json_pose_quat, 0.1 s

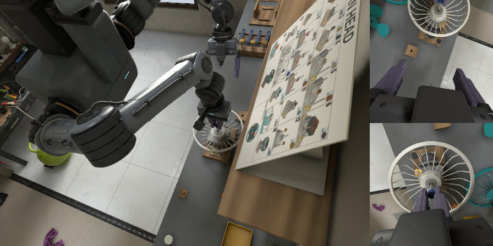R 447 5 172, 0 0 -100, 100 0 0, 15. L 413 190 215, 9 -49 -87, -98 -17 0, 94. Base. Camera 631 -364 907, -34 40 -85, 91 36 -20
{"right": {"position": [0.447, 0.005, 0.172], "rotation": [0.000, -0.706, -0.708, 0.000], "gripper": 0.015}, "left": {"position": [0.413, 0.190, 0.215], "rotation": [0.166, 0.740, -0.621, 0.199], "gripper": 0.094}, "base": [0.000, 0.000, 0.000]}

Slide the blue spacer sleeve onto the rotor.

{"right": {"position": [0.447, 0.005, 0.170], "gripper": 0.000}}
